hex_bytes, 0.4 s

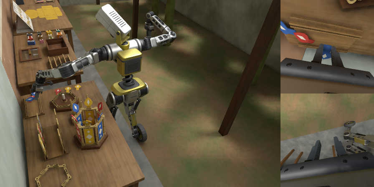R 131 937 2059, 0 100 0, 42 0 -91, 39. L -748 1142 1302, -35 91 -20, 40 -5 -91, 23. Base. Camera 1233, 3 63 77, 100 -5 0

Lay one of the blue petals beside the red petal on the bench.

800800800800800800A5686273F7E3942802AFCD4D800800800
